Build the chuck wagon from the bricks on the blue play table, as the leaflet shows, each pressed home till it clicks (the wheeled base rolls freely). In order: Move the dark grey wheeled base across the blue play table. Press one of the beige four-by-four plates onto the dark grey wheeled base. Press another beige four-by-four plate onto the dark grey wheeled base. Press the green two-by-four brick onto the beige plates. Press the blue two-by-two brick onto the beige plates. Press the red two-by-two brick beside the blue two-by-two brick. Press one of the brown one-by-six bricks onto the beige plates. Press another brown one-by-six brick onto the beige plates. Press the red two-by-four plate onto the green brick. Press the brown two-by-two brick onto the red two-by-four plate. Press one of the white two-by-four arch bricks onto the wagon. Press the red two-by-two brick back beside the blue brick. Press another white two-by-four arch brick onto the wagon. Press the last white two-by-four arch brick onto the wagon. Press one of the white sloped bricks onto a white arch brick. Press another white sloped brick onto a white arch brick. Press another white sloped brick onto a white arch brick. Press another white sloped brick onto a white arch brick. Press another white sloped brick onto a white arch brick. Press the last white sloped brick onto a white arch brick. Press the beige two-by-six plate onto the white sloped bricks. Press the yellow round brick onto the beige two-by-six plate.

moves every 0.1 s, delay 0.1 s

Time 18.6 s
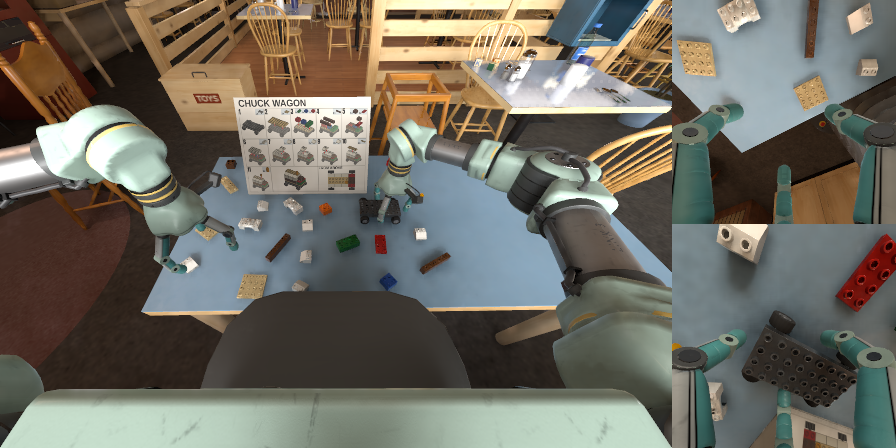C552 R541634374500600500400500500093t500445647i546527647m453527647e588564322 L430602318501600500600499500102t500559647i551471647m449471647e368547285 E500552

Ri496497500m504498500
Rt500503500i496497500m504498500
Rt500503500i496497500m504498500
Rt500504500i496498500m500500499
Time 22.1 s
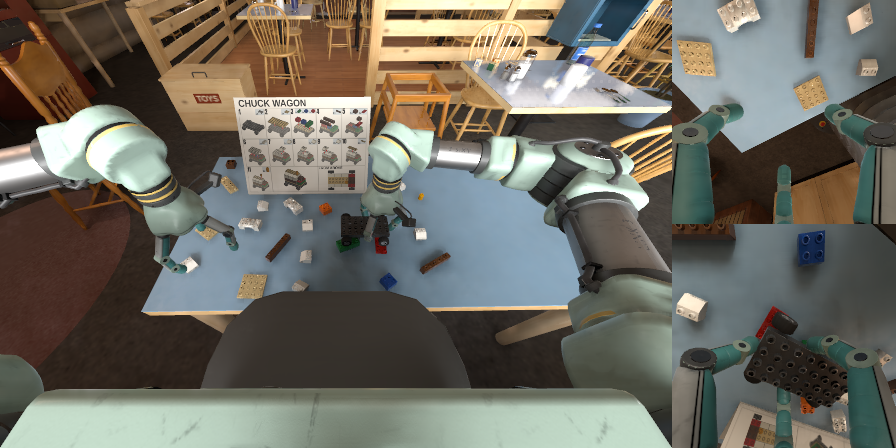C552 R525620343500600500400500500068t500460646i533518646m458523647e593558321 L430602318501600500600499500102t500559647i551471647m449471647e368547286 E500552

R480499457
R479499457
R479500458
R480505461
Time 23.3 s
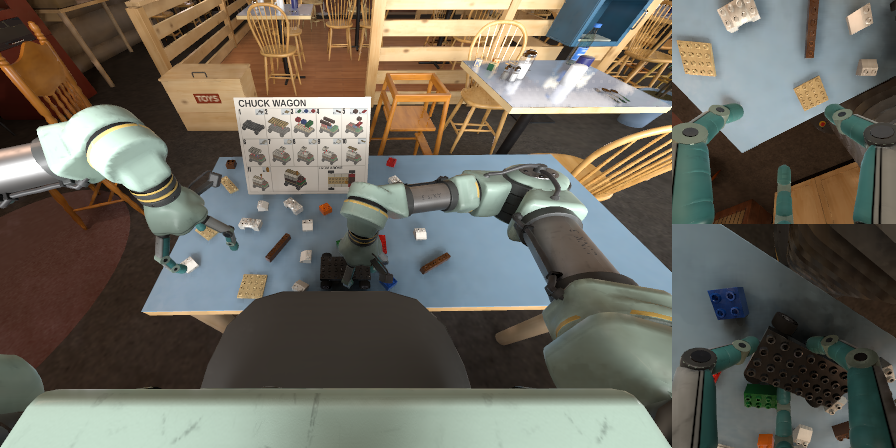C552 R513632319500600500400500499068t500460646i533518646m458523647e583570323 L430602318501600500600499500102t500559647i551471647m449471647e368547286 E500552

R501499499i485494496
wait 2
R501499499
R500500499
R500501499m515494497
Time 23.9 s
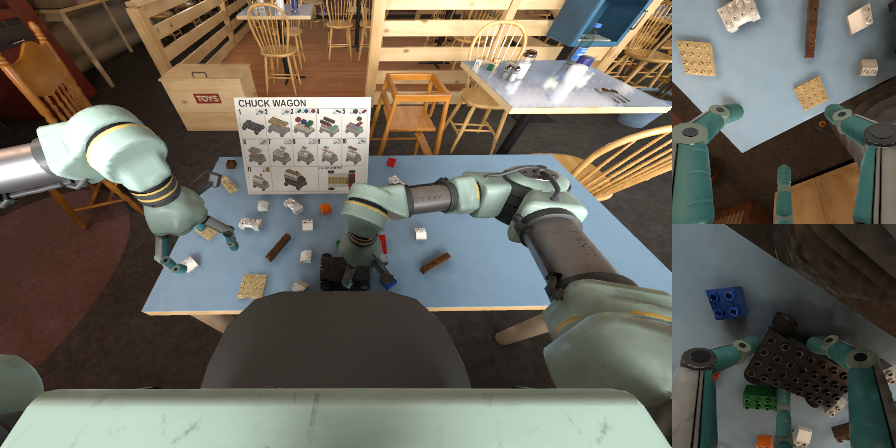C552 R513632319499600500400499499068t500460646i533519646m458523647e583571323 L430602318501600500600499500102t500559647i551471647m449471647e368547286 E500552

R501502499
hold
R502502499
hold
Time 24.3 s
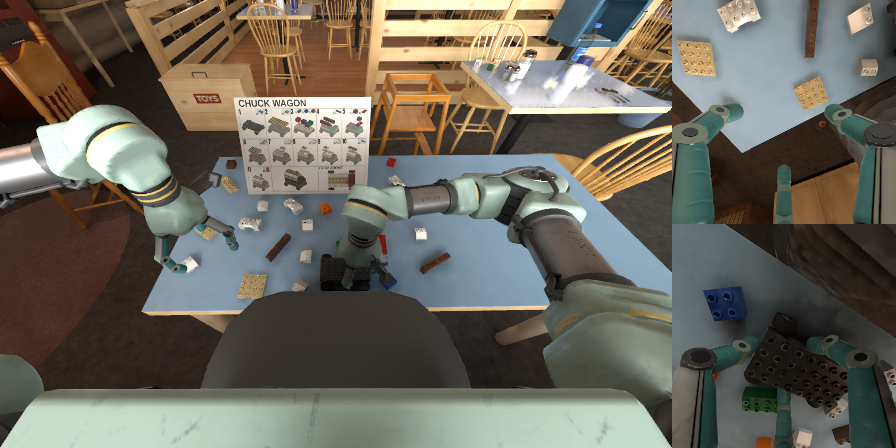C552 R513633319499600500400499499067t500461646i533519646m458524646e583571323 L430602318501600500600499500102t500559647i551471647m449471647e368547286 E500552

R501502499
R500501499
hold
hold
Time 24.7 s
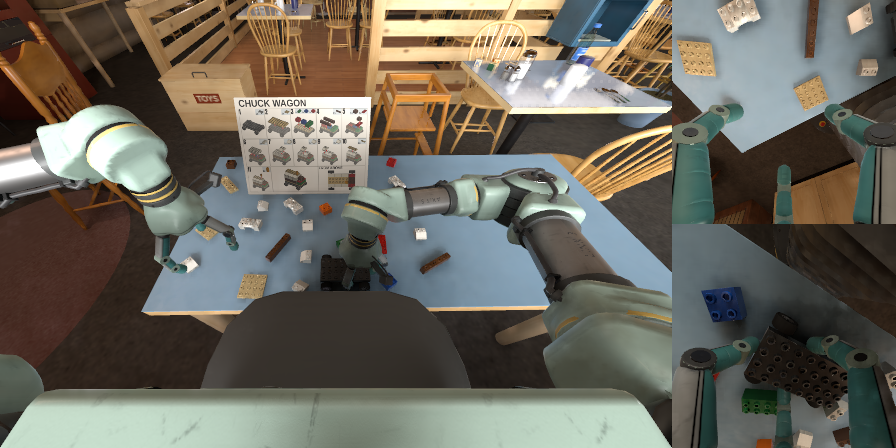C552 R513634319499600500400499499067t500461646i533519646m458524646e583572323 L430602318501600500600499500102t500559647i551471647m449471647e368547286 E500552

hold
hold
hold
Rt500504499i492496498m508496499
Rt500501500i499500500m501500500
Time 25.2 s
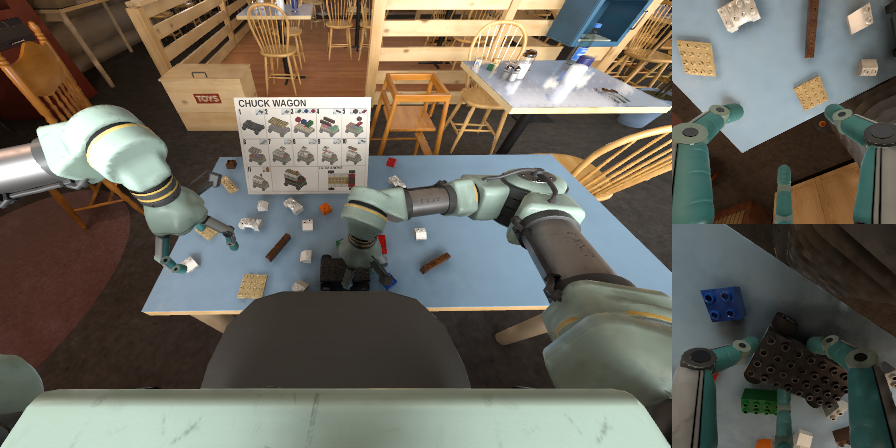C552 R513634319499600500400499499068t500461646i533519646m458524646e583572323 L430602318501600500600499500102t500559647i551471647m449471647e368547286 E500552

Rt500499500i501501500m499501500
R501500499t500497500i502501500m498501500
Rt500496500i503502500m497501500
Rt500492500i509505500m494503500
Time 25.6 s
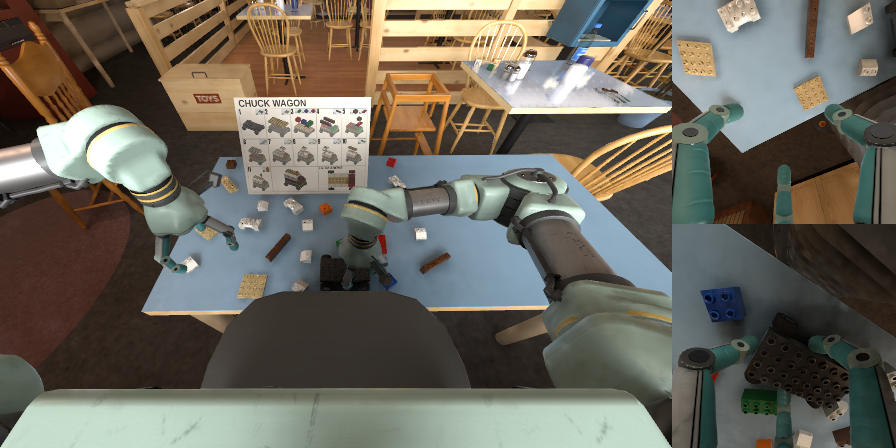C552 R513634319499600500400499499073t500458646i535520646m456525646e583572323 L430602318501600500600499500102t500559647i551471647m449471647e368547286 E500552

Rt500489500i512507500m492505500
Rm496503500
Rt500494501m500501500
Rm503498500
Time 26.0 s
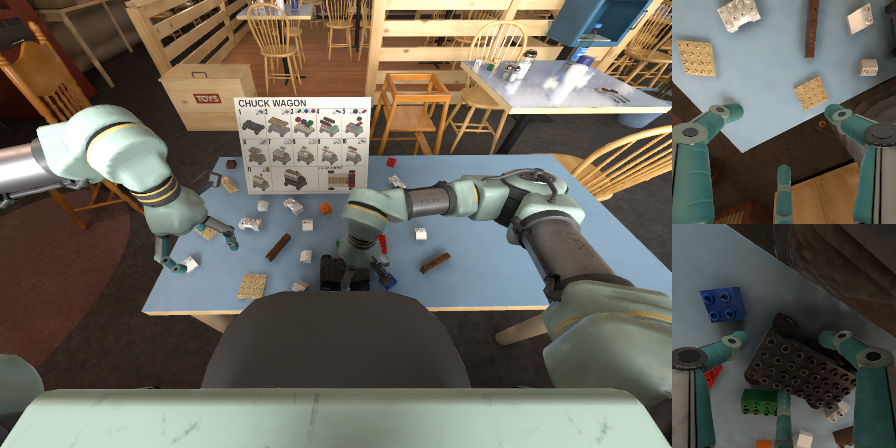C552 R513634319499600500400499499093t500447646i546526647m450529647e583572322 L430602318501600500600499500102t500559647i551471647m449471647e368547286 E500552

Rt500499500m503498500
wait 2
R501492499 L503502499t500497500i499500500m501500500
R501485499 L505505498t500492500i492504500m508504500
R501474499 L507509497t500497500i497501500m503501500
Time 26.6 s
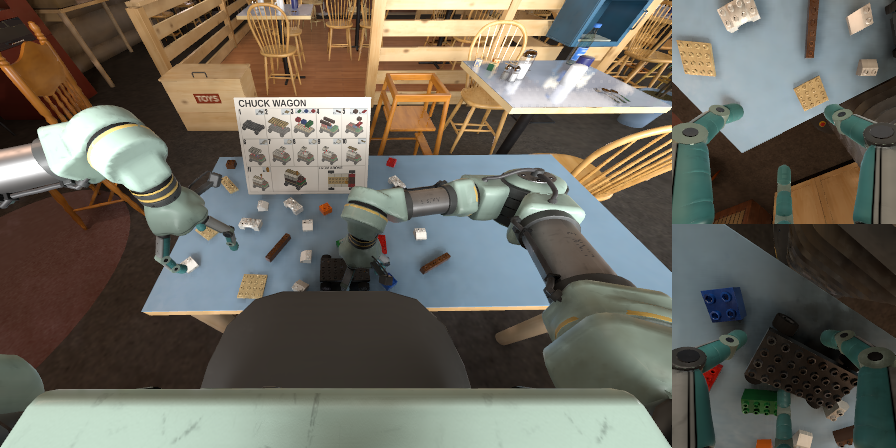C552 R513633319499600500400499499093t500446646i547527646m452527646e583572323 L430602318501600500600499500100t500557647i551471647m449471647e368547286 E500552

R503466499 L509512496t500495500i493504500m507504500
R508459500500499500500 L511515495500501501500t500489500i486508499m514508499
R516457502500497500500 L512517495t500502500i502499500m498499500
R527462504500493500500 L513518494
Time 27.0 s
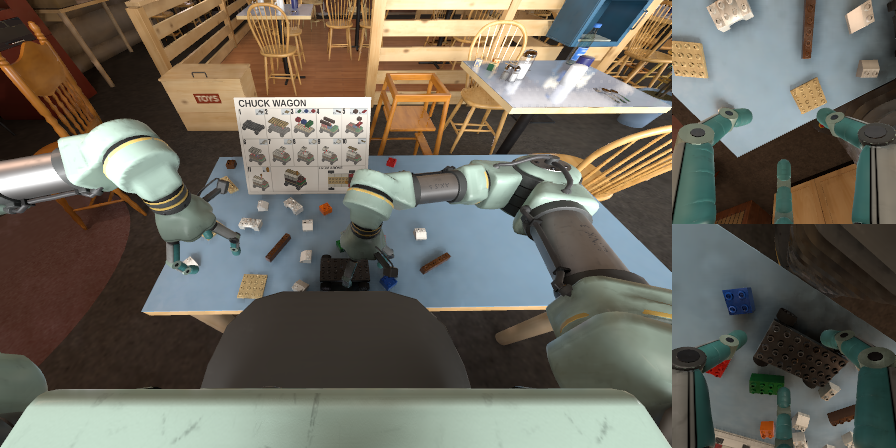C552 R514623319499600500400499498093t500446646i547527646m452527647e584566323 L433606317500600500600500500076t500548647i539477647m461477647e369549288 E500552

R537470506500490500500 L514519495501501500500t500507500
R545478508500488499500 L514519495
R549483509500486499500 L515519496
R550485508500486499500 L515519495500501500500
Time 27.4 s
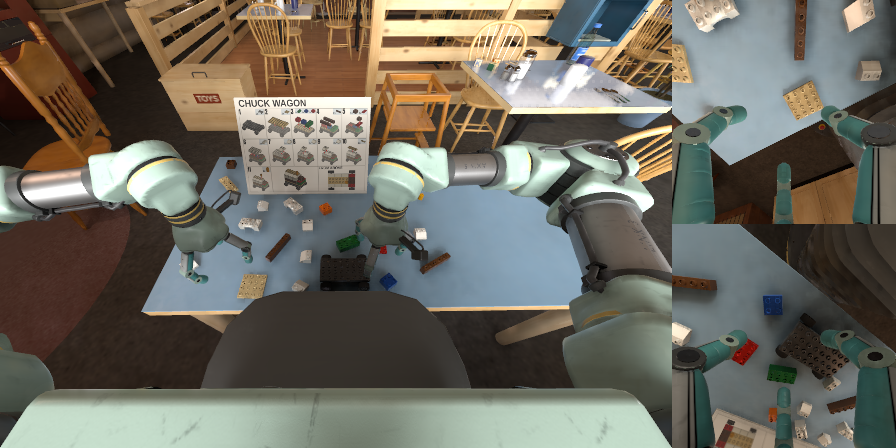C552 R525614322499600500401499488093t500446646i547527646m452527647e594558320 L437612316500600500600500499094t500555647i548472647m452472647e371552291 E500552

R550487507500486500500 L514519495
R550487508500486500500 L514519495500501500500
R550488510500486500500 L513519495
R547488510500487499500 L513518495500501500500
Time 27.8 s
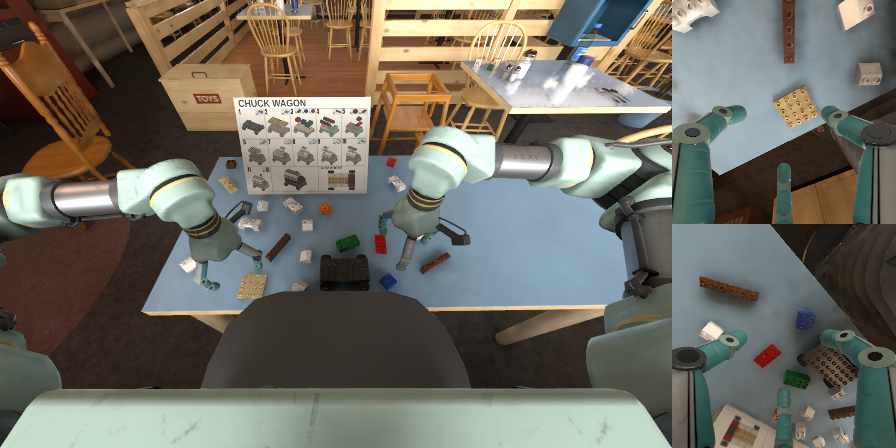C551 R539609323499600500404499474093t500446646i547527646m452527647e607551310 L440618313500600500600500497094t500555647i548472647m452472647e372555294 E500552

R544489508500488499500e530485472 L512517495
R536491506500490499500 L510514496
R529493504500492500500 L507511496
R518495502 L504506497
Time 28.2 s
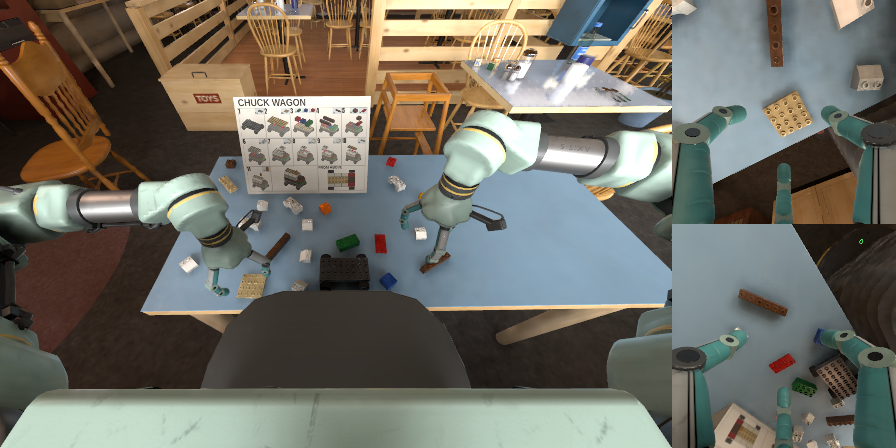C551 R552606325500600500408500462093t500446646i547527646m452527647e617546300 L443623312500600500600500497094t500555647i548472647m452472647e375559297 E500552

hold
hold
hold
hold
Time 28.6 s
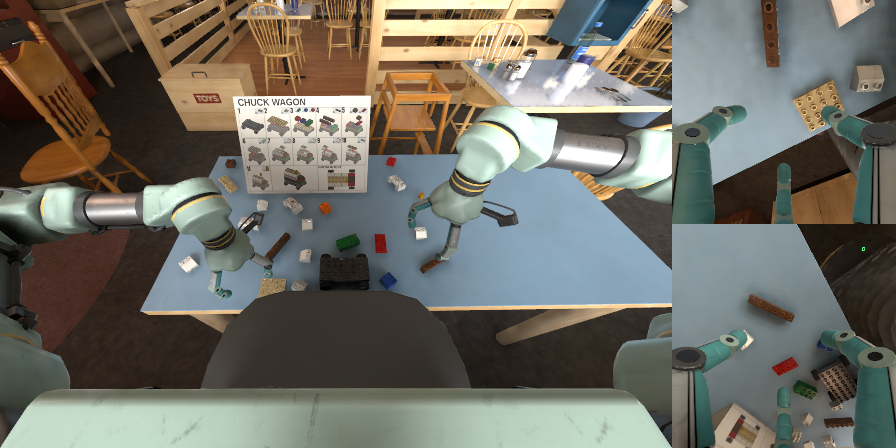C551 R555605326500600500409500459093t500446646i547527646m452527647e620545297 L444624312500600500600500497094t500555647i548472647m452472647e376560298 E500552

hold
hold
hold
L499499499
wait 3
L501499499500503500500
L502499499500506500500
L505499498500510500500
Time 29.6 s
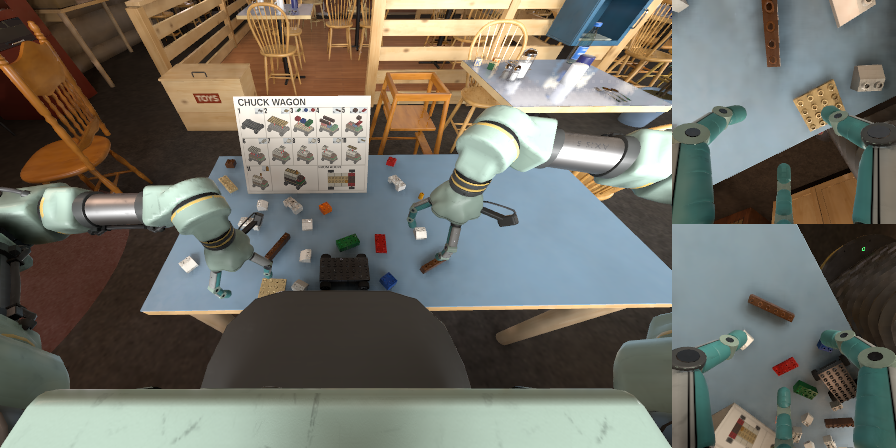C551 R556605326500600500409500459093t500446646i547527646m452527647e620545297 L444624312500600500600500496094t500555647i548472647m452472647e375560297 E500552

L507500498500514500500
L509500497500517500500
L510501497500519500500
L511501497500521500500
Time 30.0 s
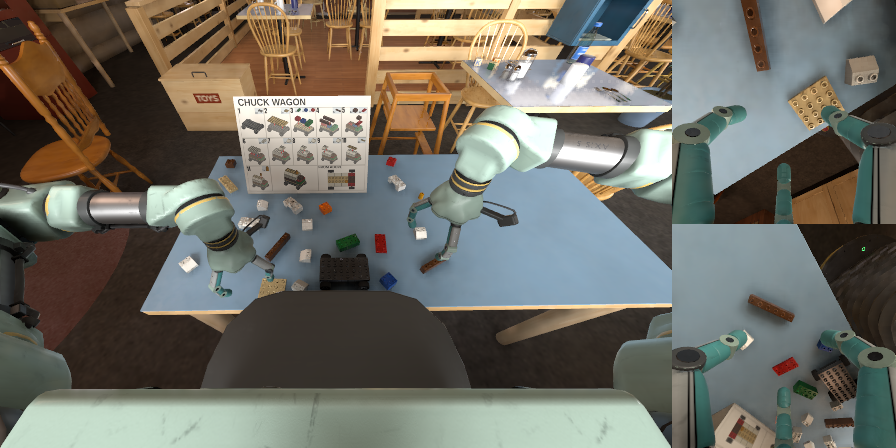C551 R556605326500600500409500459093t500446646i547527646m452527647e620545297 L446624311500600500599500483094t500555647i548472647m452472647e377559299 E500552

L511501496500521499500
L511501496500521499500
L511501496500521500500
L511500497500521500500
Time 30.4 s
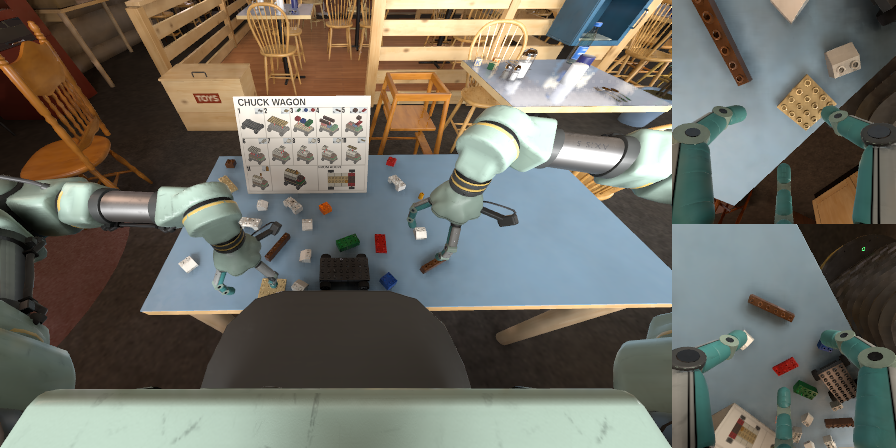C551 R555605326500600500409500459093t500446646i547527646m452527647e620545297 L449625310500600500592500462094t500555647i548472647m452472647e380559302 E500552

L512500497500522500500
L511500497500521500500
L511501496500521500500
L511502496500521500500
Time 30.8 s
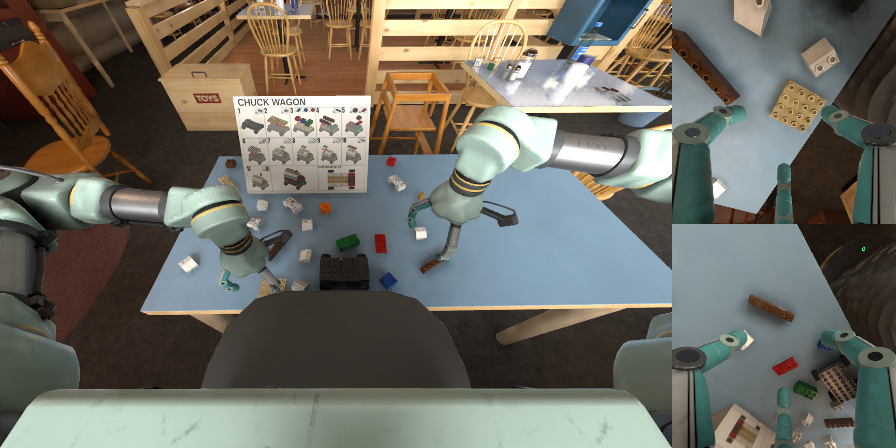C551 R555605326500600500409500459093t500446646i547527646m452527647e620545297 L452625310500600500581500441094t500555647i548472647m452472647e383558305 E500552

L511503496500522499500
L510504497500522499500
L509505497500521499500
L507506498500521500500
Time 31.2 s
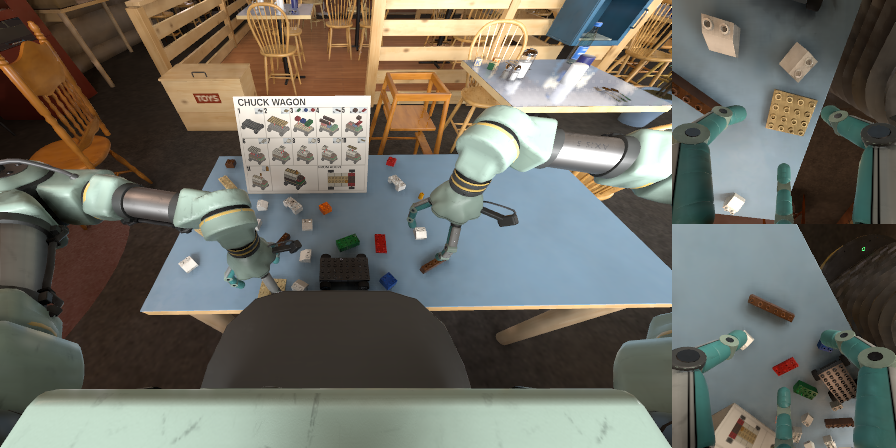C551 R555605326500600500409500459093t500446646i547527646m452527647e620545297 L456626309500600500565500424094t500555647i548472647m452472647e386557308 E500552

L506508498500519500500
L504509498500514500500
L502510498
L501509498
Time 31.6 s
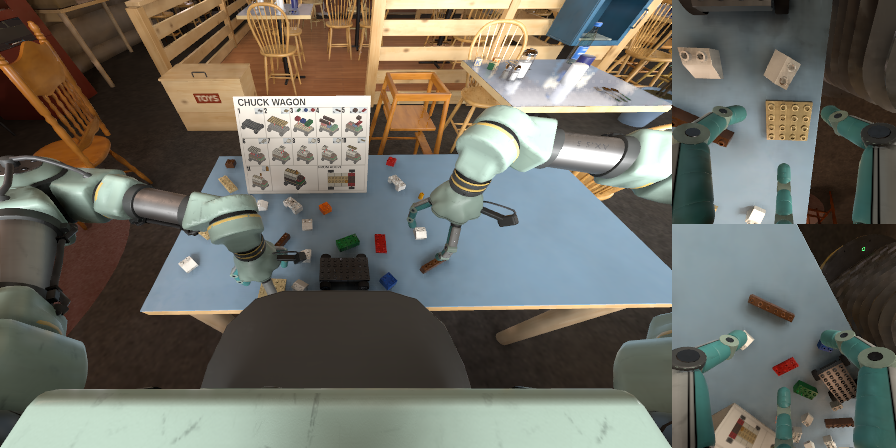C551 R555605326500600500409500459093t500446646i547527646m452527647e620545297 L458629308500600499548499412094t500555647i548472647m452472647e389557310 E500552

L500508499
L500506499
L500505499
hold
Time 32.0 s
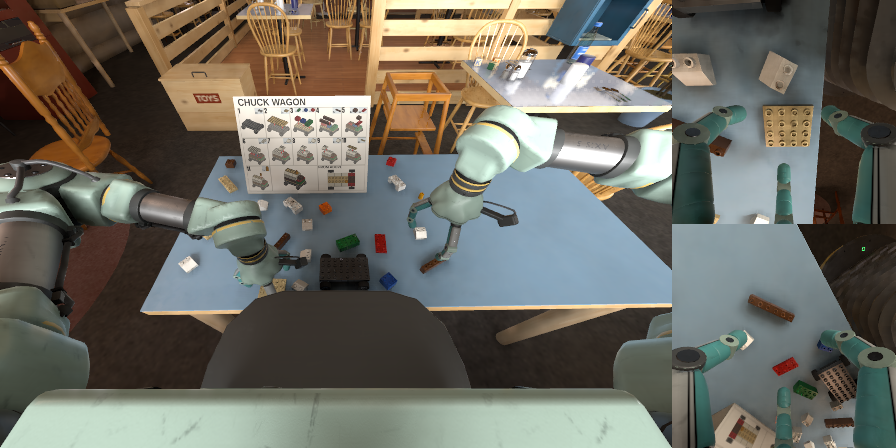C551 R555605326500600500409500459093t500446646i547527646m452527647e620545297 L458632308501600499545499411094t500555647i548472647m452472647e389559310 E500552

hold
hold
hold
L500500499
L499503497
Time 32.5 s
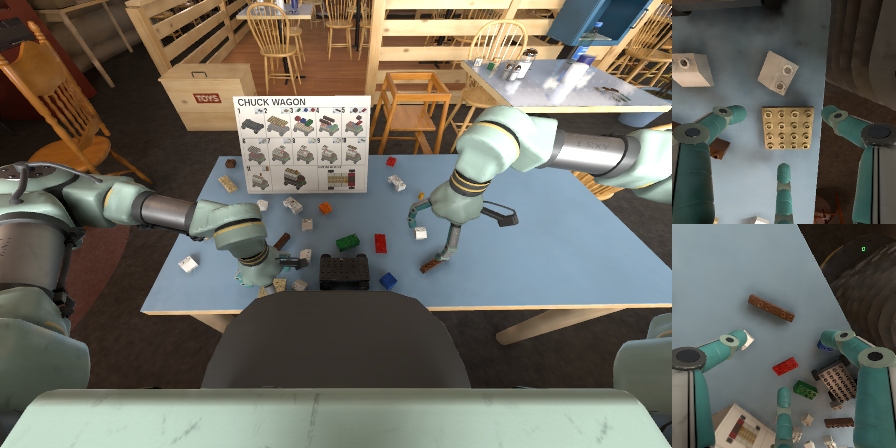C551 R555605326500600500409500459093t500446646i547527646m452527647e620545297 L458633308501600499545499411094t500555647i548472647m452472647e389559310 E500552

L499505496
L499506495500499500500
L499506496
L499504497
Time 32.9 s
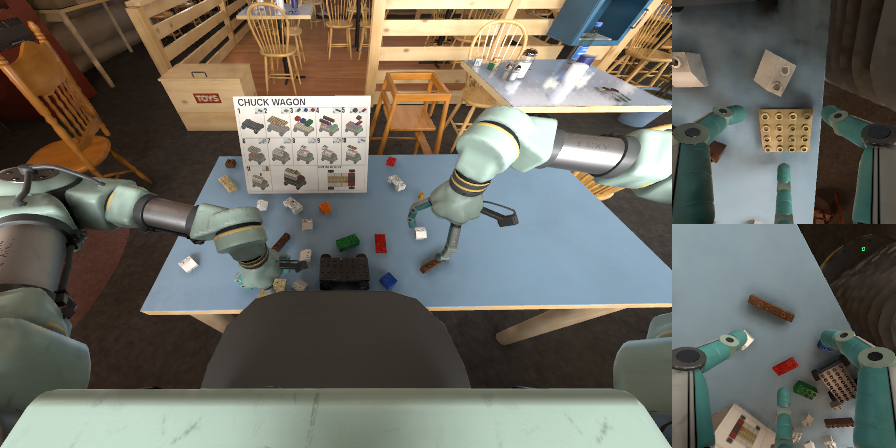C551 R555605326500600500409500459093t500446646i547527646m452527647e620545297 L458635307501600499546499411094t500555647i548472647m452472647e389561310 E500552

L499503498
L499502498
hold
L500501498
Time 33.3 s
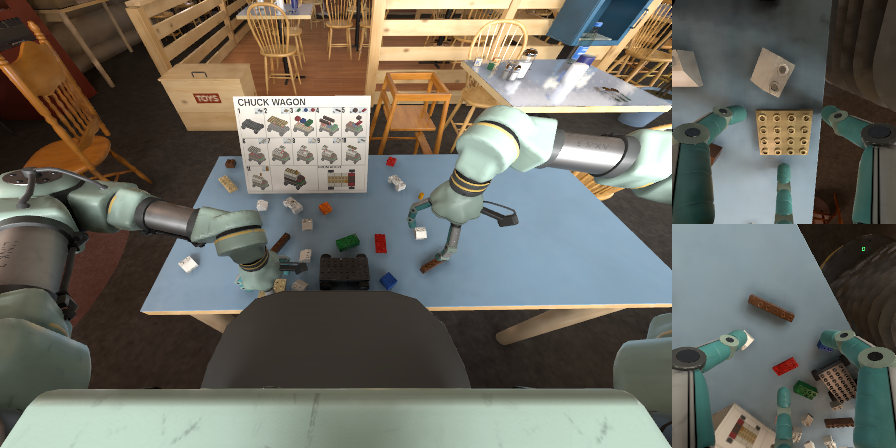C551 R555605326500600500409500459093t500446646i547527646m452527647e620545297 L458636307501600499546499411094t500555647i548472647m452472647e389562310 E500552

hold
L500501499
hold
L500501499
L500499499
hold
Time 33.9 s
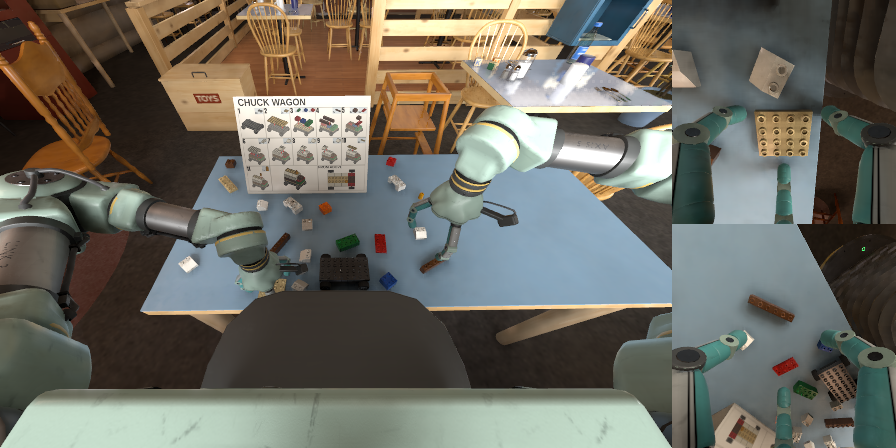C551 R555605326500600500409500459093t500446646i547527646m452527647e620545297 L458636307500600500546499411095t500555647i548472647m452472647e389562310 E500552

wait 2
Lm501501500
hold
Lt500495500i496502500m504503500
hold
Li496502500m504502500
Lt500496500i496503500m504502500
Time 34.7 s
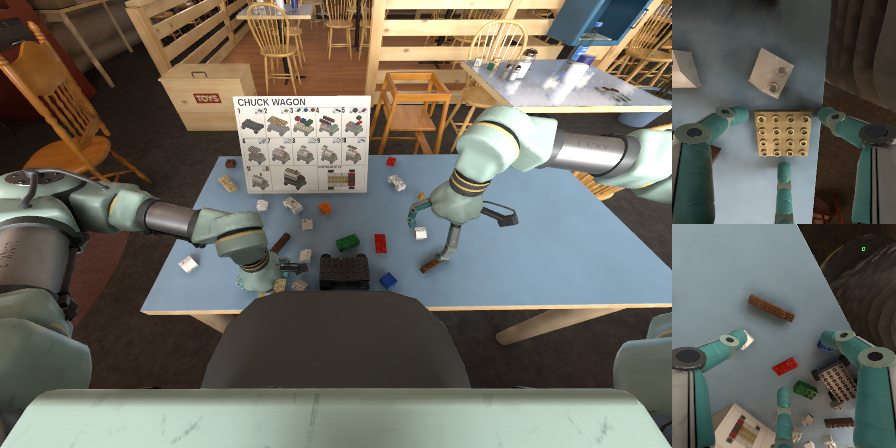C551 R555605326500600500409500459093t500446646i547527646m452527647e620545297 L458636307501600499546499411087t500551647i545474647m455474647e389562310 E500552

Lt500496500i496503500m504502500
Lt500496500i496503500m504502500
Lt500495500i496502500m504502500
Lt500495500i496502500m504502500
Lt500495500i496502500m504502500
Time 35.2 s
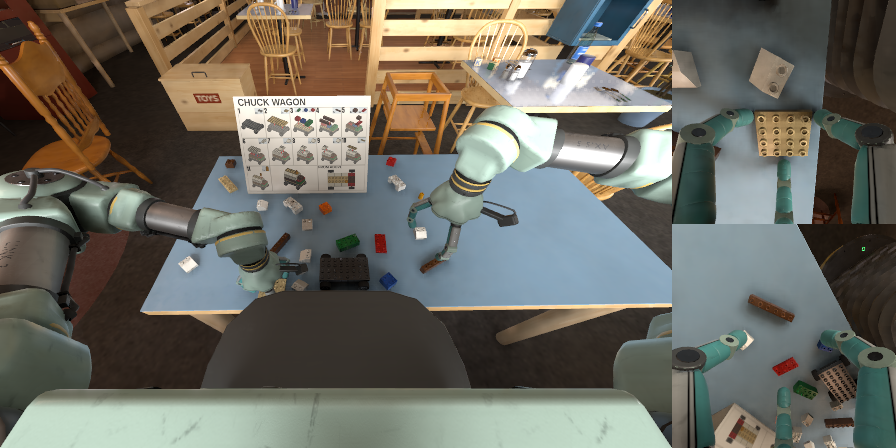C551 R555605326500600500409500459093t500446646i547527646m452527647e620545297 L458636307501600499546499411077t500545647i541477647m459476647e389562310 E500552

Lt500495500i496503500m504502500
Lt500500499i500501500m504503500
Lt500501500m504503500
Lm504503500
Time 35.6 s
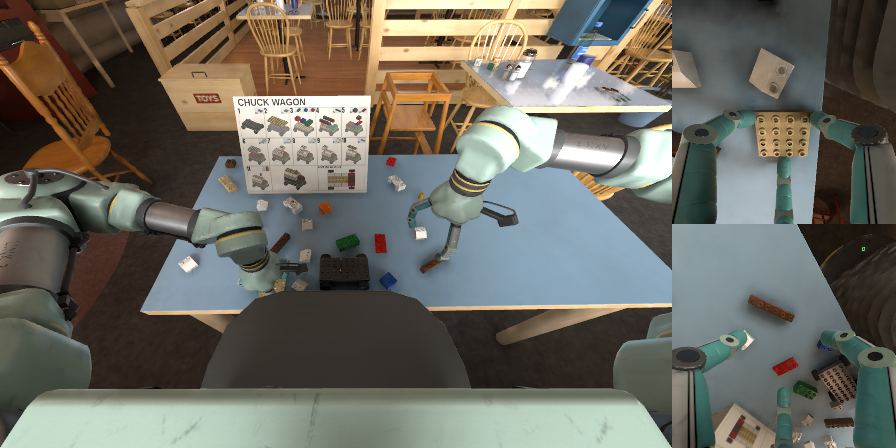C551 R555605326500600500409500459093t500446646i547527646m452527647e620545297 L458636307501600499546499411070t500542647i539477647m463479647e389562310 E500552

Lm505502500
Lt500497499i496502499m503501499
Lt500493498i491505498m506503498
Lt500493499
L500498500t500494499m506504499
L499495499
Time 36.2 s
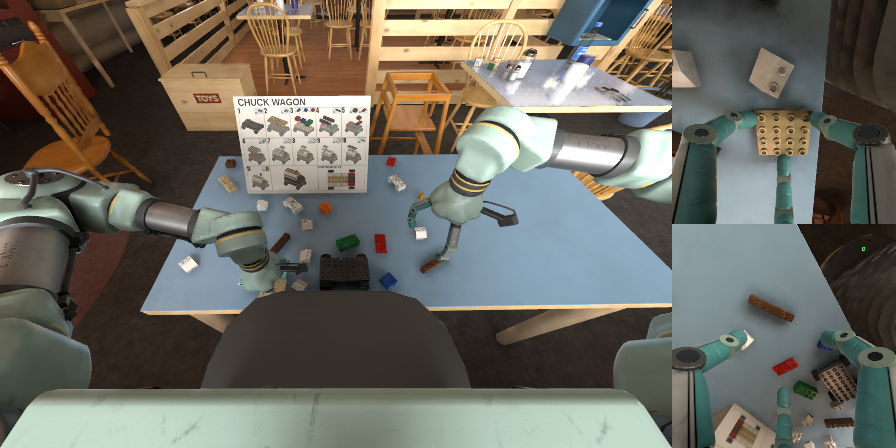C551 R555605326500600500409500459093t500446646i547527646m452527647e620545297 L458636307501600499546499411064t500541646i536479646m467481646e389562310 E500552

L499490499
L499483499t500494499i495505499m505503499
L500477499t500495500i493504499m505503499
L501471500501499500500t500494499i493504499m507504498
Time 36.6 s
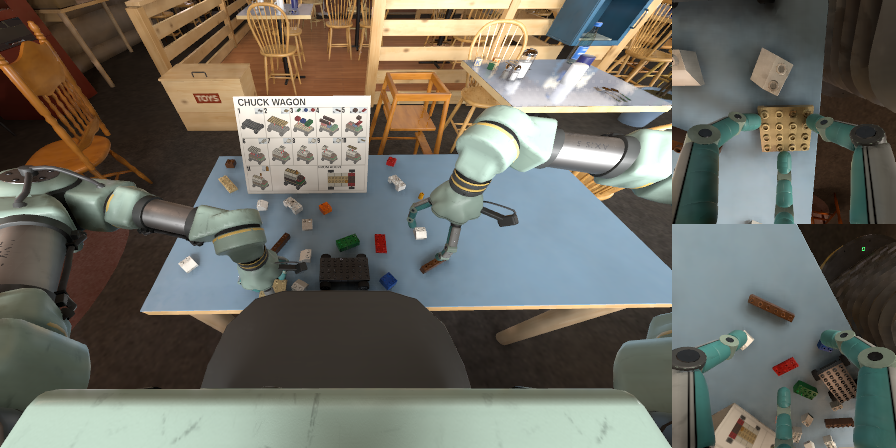C551 R555605326500600500409500459093t500446646i547527646m452527647e620545297 L458634307501600499546499411053t500536645i531482645m472484645e389560310 E500552

L505470500t500494499i493504499m507504498
L499502499500500500500t500498501i499500502m501500502
Lt500499502i500500502m499499503
L497516498t500499502i499500502m500500503
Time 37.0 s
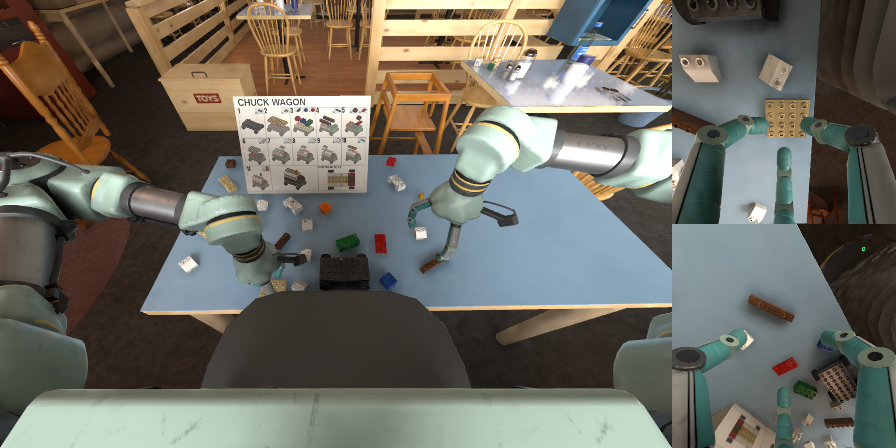C551 R556605326500600500409500459093t500446646i547527646m452527647e620545297 L459627307501600500547500412039t500529645i525486645m479488644e389556311 E500552

Lt500497501i497502501m503501501
Lt500496500i496502500m504502500
Lt500495500i496503500m505503500
Lt500495500i495503500m505503500
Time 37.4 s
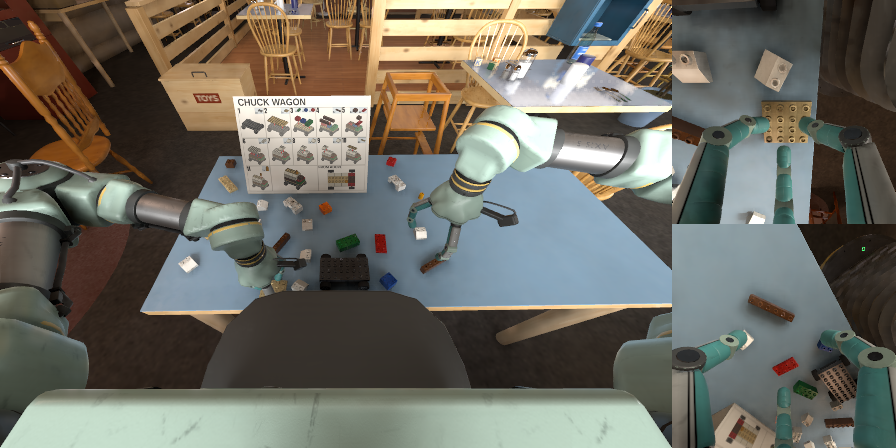C551 R556605326500600500409500459093t500446646i547527646m452527647e620545297 L458631307501600499546499411036t500527647i523487647m479488647e389558310 E500552

Lt500495500m505503500
Lt500495500i495502500m505503500
Lt500495500i495503500m505503500
Lt500495500i495503500m505503500
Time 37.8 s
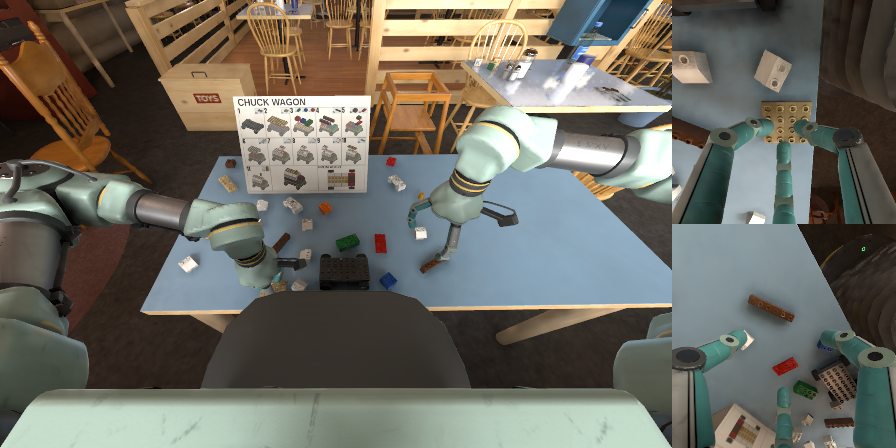C551 R555605326500600500409500459093t500446646i547527646m452527647e620545297 L458631307501600499546499411023t500521647i518489647m485491647e389558310 E500552

Lt500495500i495503500m505503500
Lt500495500i495503500m505503500
Lt500495500i495503500m505503500
Lt500495500i495503499m506503499
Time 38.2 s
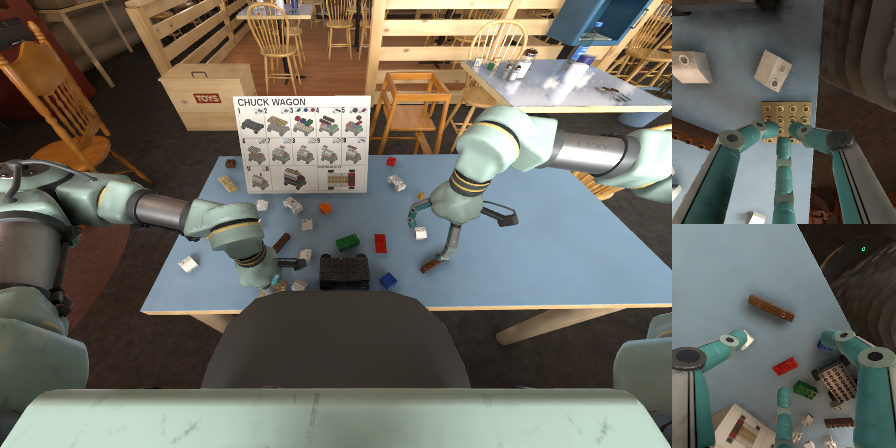C551 R555605326500600500409500459093t500446646i547527646m452527647e620545297 L458631307501600499546499411010t500514647i512493647m491495647e389558310 E500552

Lt500495500i495503499
Lt500497500i497502500m501500500
Lt500509500i508495500m489494500
Lt500513499i515491499m482490499
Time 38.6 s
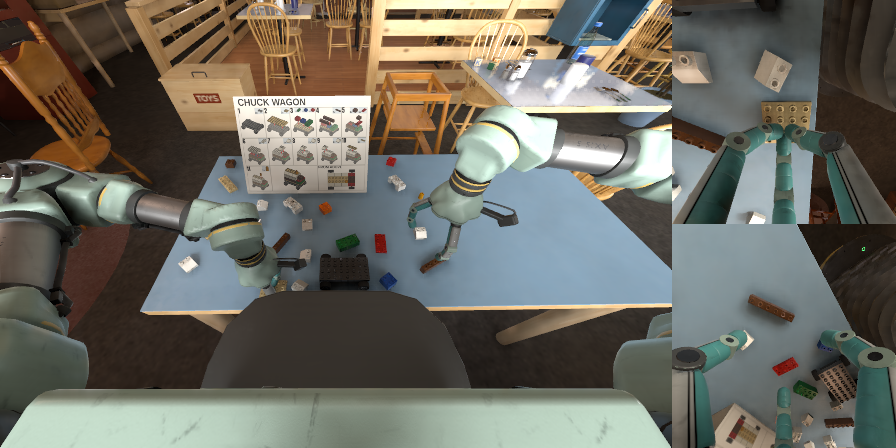C551 R555605326500600500409500459093t500446646i547527646m452527647e620545297 L458631307501600499546499411001t500509647i508495647m494496647e389558310 E500552

Lt500525500i522487500m477487500
Lt500524500i524486500m475486500
Lt500528500i524486500m475486500
Lt500524500i521488500m478487500
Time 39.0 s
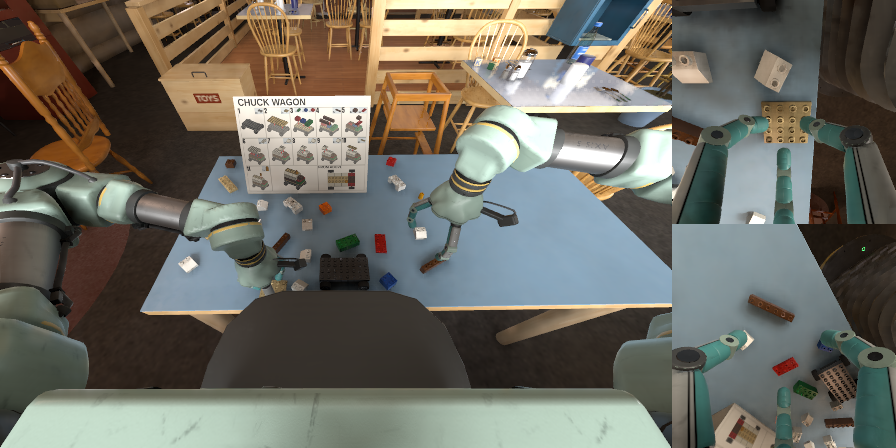C551 R555605326500600500409500459093t500446646i547527646m452527647e620545297 L458631307501600499546499411050t500533647i529483647m472484647e389558310 E500552

hold
Lm493496499
hold
hold
